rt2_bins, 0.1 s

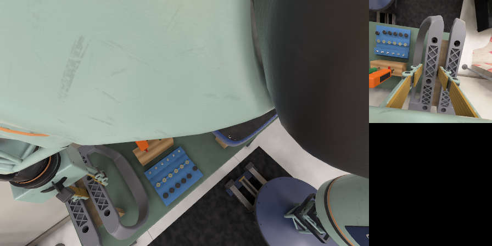R 724 -686 240, 0 0 -100, 100 -1 0, 58. Base. Camera 544 -409 841, -31 -39 -87, -78 63 -1

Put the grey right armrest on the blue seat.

0 128 128 128 128 128 128 171 128 128 128
